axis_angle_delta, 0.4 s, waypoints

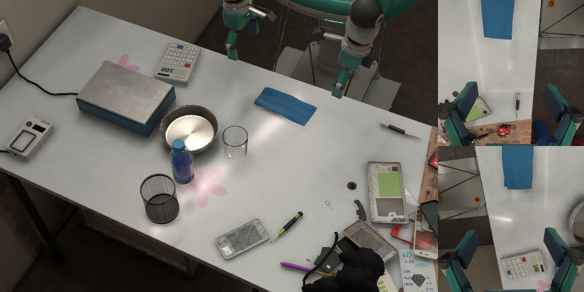R 500 -80 142, 1 13 -99, 100 -7 0, 96. L 504 201 142, -1 -8 -100, -100 7 0, 96. Camera 1524 437 1302, -50 -30 -81, -46 89 -5

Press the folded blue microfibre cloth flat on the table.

right position: 0.1 -1.8 1.3; rotation: -0.80 0.60 0.10 0.4
left position: 0.1 1.2 1.4; rotation: 0.75 0.62 0.23 0.3
